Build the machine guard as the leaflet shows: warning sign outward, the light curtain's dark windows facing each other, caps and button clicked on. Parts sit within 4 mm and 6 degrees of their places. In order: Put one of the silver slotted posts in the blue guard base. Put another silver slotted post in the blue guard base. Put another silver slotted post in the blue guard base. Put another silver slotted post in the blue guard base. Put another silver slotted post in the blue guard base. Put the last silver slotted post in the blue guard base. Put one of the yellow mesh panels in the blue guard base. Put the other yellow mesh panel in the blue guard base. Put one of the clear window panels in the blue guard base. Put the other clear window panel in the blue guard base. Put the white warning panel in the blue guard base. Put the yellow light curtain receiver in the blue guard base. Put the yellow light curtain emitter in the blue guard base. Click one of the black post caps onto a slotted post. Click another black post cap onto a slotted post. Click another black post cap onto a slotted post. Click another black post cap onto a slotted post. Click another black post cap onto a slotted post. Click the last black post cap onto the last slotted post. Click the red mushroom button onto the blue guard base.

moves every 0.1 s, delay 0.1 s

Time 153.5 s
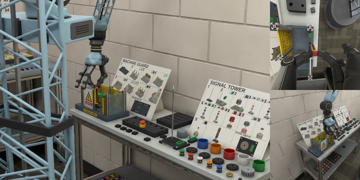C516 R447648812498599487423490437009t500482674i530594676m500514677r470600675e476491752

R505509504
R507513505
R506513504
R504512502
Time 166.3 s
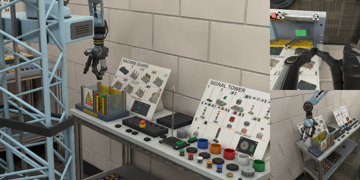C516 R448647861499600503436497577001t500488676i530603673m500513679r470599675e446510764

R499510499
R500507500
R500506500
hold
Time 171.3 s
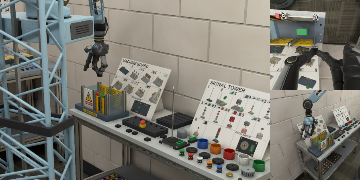C516 R448643861499600503436497577001t500488676i530603674m500513679r470599675e447506764

R499516499
R500512499
R500510499
R500507500
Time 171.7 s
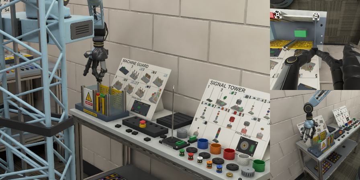C516 R448649860499600503436497577001t500488676i530603674m500513679r470599675e446513765

R500506500
R500504500
hold
hold
R500504500
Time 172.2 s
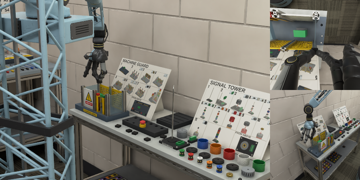C516 R448651860499600503436497577002t500488676i530603674m500513679r470599675e446515765

R500506500
R500509499
R500511499
R500511499
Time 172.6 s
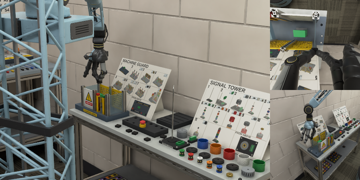C516 R448651861499600503436497577002t500488676i530603674m500513679r470599675e446516765

R500512499
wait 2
R500509499
R500507499t500525487m500463478r500500499
R500504499t500517491m500472484r500507496
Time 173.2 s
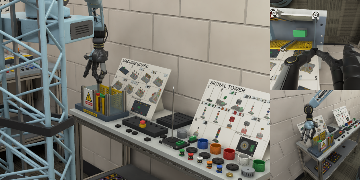C516 R448651861499600503436497577002t500488676i530603674m500513679r470599675e445516765

R500501499t500502497i500513491m500491494r500518488
Rt500491500i500521484m500505499r500522485
R500500500t500489500m500508499r500519486
R500498500t500489501i500513490m500510501
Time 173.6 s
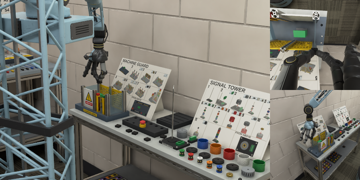C516 R448652860499600503436497577003t500486675i530610669m500512677r470613666e446515765

Rt500490501m500506501
R501495500t500497500i500505496m500501500r500502498
R501491499t500502500i500504496
R502488495t500501500i500502498
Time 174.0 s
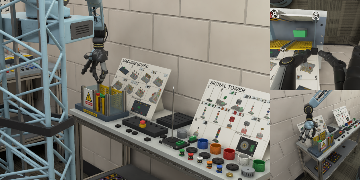C516 R448651861499600503436497577022t500475676i530622659m500521678r470624658e446514765

R504488489t500507498i500500499m500490497r500498502
R509488481t500501500i500503497m500499500r500501500
R514489471t500501500
R519489459499500500500t500508498i500503498m500490497r500497503
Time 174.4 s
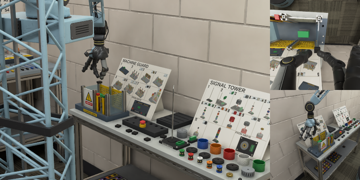C516 R449646856499600503436497577013t500479675i530620661m500515676r470624657e448505764

R522490449t500500501i500504496m500501501r500499500
R525491444t500502500m500498500
R526492441t500498501m500505502r500503497
R526494440r500503497
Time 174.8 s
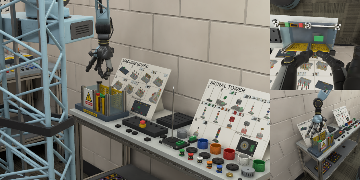C516 R458642837499600503436497577010t500482675i530623658m500515677r470621661e456486759

R526497440r500503497
R526499441498500500500r500503497
R526502441r500503497
R526505441r500506495
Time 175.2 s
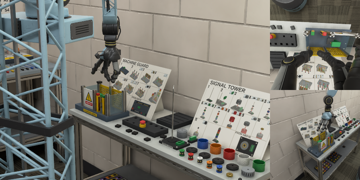C516 R469640812499600503436497577012t500481675i530624657m500517678r470619662e465472751

R526509440
R526514440r500505496
R526519440498500500500r500503497
R525526443
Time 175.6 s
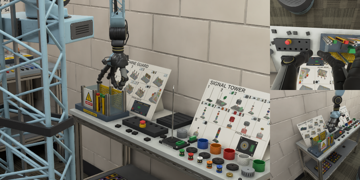C516 R480644787499600502436498577012t500481675i530624657m500517678r470623658e475467745

R523533446
R520543454
R515548465
R510548476
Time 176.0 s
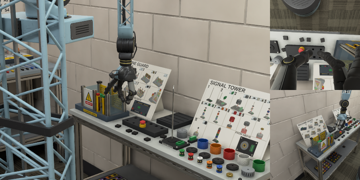C516 R489658764499600501436499577013t500481675i530624657m500517678r470624657e484475743

R506542486
R503531493
R501520497
R500509499
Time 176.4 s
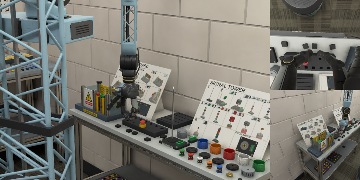C516 R492675757499600501436499577013t500481675i530624657m500517678r470625657e488492746

hold
hold
hold
R500504501
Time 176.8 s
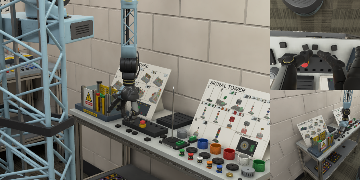C516 R492678757499600501436499577013t500481675i530624657m500517678r470625657e488494746

R500509500
R500514500500499500500
R500516500
R500516500
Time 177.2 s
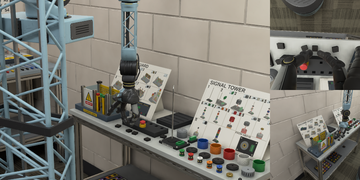C516 R492682757499600501435499576013t500481675i530624657m500517678r470625657e488497747

R500514500
R500510499
R500507500t500501500m500499500
R500505500t500504500m500496500
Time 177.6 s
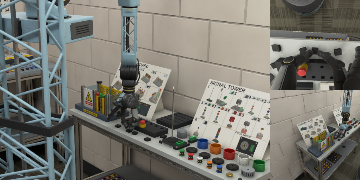C516 R493687757499600501435499576013t500481675i530624657m500517678r470625657e488503747

R500503500
Rt500504500m500496500
Rt500504500m500496500
Rt500505500m500495500
hold
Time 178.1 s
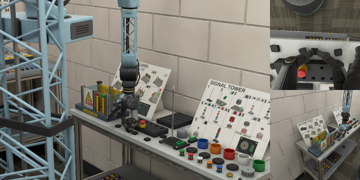C516 R492688757499600501435499576007t500484676i530624657m500515678r470625657e488504748

Rt500505500m500494500
Rt500505500m500493499
Rt500501500m500496499
R500498499t500509496i500497503m500484493r500497503
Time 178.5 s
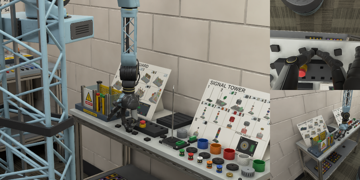C516 R492688757499600501435499576003t500488676i530624657m500514679r470625657e488504748

R500492499t500517491i500494505m500471485r500493506
R500480500t500524486i500493506m500463477
R500467500t500524487i500492506r500492506
R498457503i500492506r500492506
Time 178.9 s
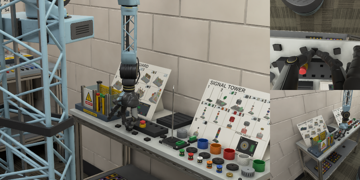C516 R492684757499600501435499576001t500488676i530619661m500513679r470619662e488500747

R494451508i500492506r500492506
R488449516i500492505r500492505
R482449524i500492505r500492505
R476454532i500492505r500492505
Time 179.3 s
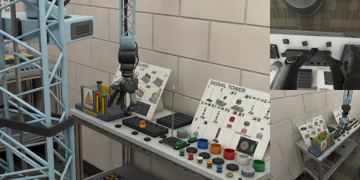C516 R490664760500600501435499576001t500488676i530610668m500513679r470610668e485481745

R470460540i500492505r500492505
R464468547i500492504r500493504
R462472550500501500500
R461477551i500495502
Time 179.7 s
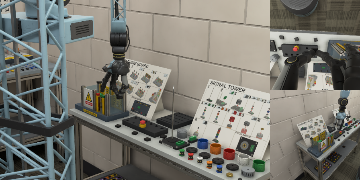C516 R478647776500600501435499576001t500488676i530601674m500513679r470601674e474467746

R461480552i500496502r500498501
R460485551
R461487551
R461490551
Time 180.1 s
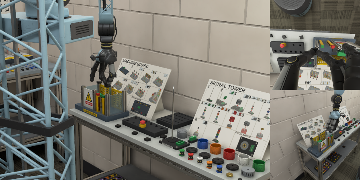C516 R462639798500600501436499577001t500488676i530595676m500513679r470598675e460464750

R461492551
R461495551501500500500
R461496551e470519514
R463498547e471521513
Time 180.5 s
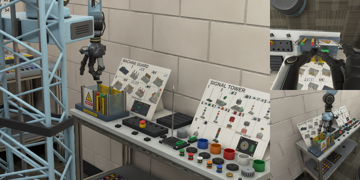C516 R445635819499600501436499577001t500488676i530594677m500513679r470598675e449469756

R467499543
R473501535
R479503528
R486504519
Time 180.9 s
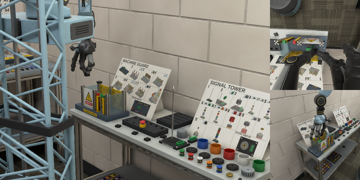C516 R431635837499600501436499577001t500488676i530594677m500513679r470598675e438479761

R491506511
R496507505
R499508501
R501505500
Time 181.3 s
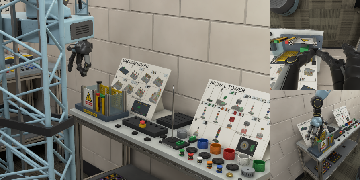C516 R427637843499600501436499577001t500488676i530594677m500513679r470598675e435485763

R501501500501500500500
R500500499
hold
hold
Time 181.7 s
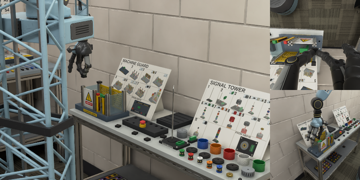C516 R427638843499600502436498577001t500488676i530594677m500513679r470598675e435485763

R499505499
R498510497501500500500
R497516496
R497518497
